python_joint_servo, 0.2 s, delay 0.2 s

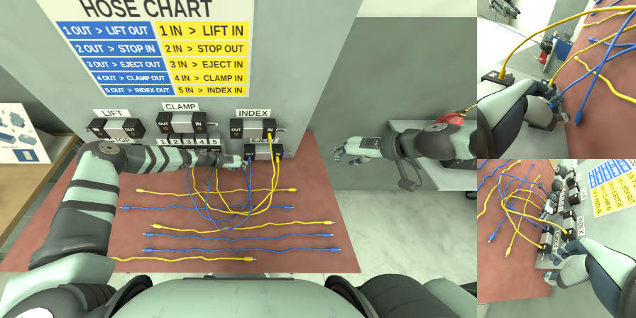R joints 135 86 67 122 67 -15 -111, 425 -321 1125, 23 -14 -96, 51 86 0, 22, tips 12 22 104, 20 56 105, 5 57 106, -8 34 55. L joints 88 23 45 81 -13 -13 -109, 538 -4 899, 27 -30 -92, -6 94 -32, 21, tips 12 -22 104, 20 -56 106, 5 -57 105, -8 -34 55. Torso joints 823. Base. Head 0 54. Camera 127 -1 1546, 58 0 -81, 0 -100 0
right.servo_j([2.360, 1.502, 1.173, 2.129, 1.166, -0.255, -1.933])
right.gripper.move(0.022)
right.move_thumb(0.012, 0.022, 0.104)
right.move_index(0.020, 0.056, 0.105)
right.move_middle(0.005, 0.057, 0.106)
right.move_ring(-0.008, 0.034, 0.055)
left.servo_j([1.542, 0.403, 0.788, 1.418, -0.229, -0.220, -1.901])
left.gripper.move(0.021)
left.move_thumb(0.012, -0.022, 0.104)
left.move_index(0.020, -0.056, 0.106)
left.move_middle(0.005, -0.057, 0.105)
left.move_ring(-0.008, -0.034, 0.055)
torso.move(0.823)
base.move(0.000, 0.000, 0.000)
head.move(0.002, 0.947)

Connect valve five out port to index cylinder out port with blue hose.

right.servo_j([2.361, 1.502, 1.173, 2.131, 1.166, -0.254, -1.931])
right.move_index(0.020, 0.057, 0.105)
left.servo_j([1.429, 0.325, 0.801, 1.227, -0.270, -0.276, -1.890])
left.gripper.move(0.022)
left.move_thumb(0.013, -0.022, 0.104)
left.move_middle(0.005, -0.056, 0.105)
left.move_ring(-0.008, -0.034, 0.056)
